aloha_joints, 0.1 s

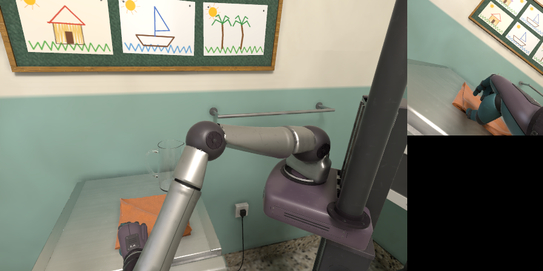R joints -52 80 23 66 83 -103 -35, 483 383 44, 58 -41 -71, 58 -41 71, 20, tips 15 22 125, 15 71 126, 6 43 74, -10 40 66, -21 39 60. Torso joints 753. Camera 35 695 576, 47 -81 -36, -86 -51 1
[-0.910, 1.401, 0.404, 1.151, 1.449, -1.798, -0.606, 0.21, 0.015, 0.022, 0.125, 0.015, 0.071, 0.126, 0.006, 0.043, 0.074, -0.010, 0.040, 0.066, -0.021, 0.039, 0.060, 0.753]

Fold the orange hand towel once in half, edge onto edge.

[-0.908, 1.407, 0.424, 1.124, 1.460, -1.774, -0.631, 0.21, 0.015, 0.022, 0.125, 0.015, 0.071, 0.126, 0.006, 0.043, 0.074, -0.010, 0.041, 0.066, -0.021, 0.039, 0.060, 0.753]
